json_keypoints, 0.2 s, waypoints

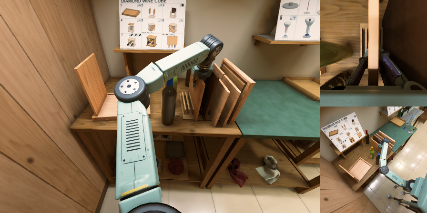R 839 -288 172, 41 -8 -91, -16 -99 2, 12. Base. Camera 241 -10 509, 78 -9 -63, -11 -99 0
{"arm": {"points": [789.3, -277.6, 280.8, 841.2, -272.1, 171.6, 836.3, -303.4, 172.3]}, "base": [0.0, 0.0, 0.000]}

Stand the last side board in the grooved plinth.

{"arm": {"points": [789.3, -277.6, 284.8, 840.3, -277.9, 175.7, 837.2, -297.6, 176.2]}}
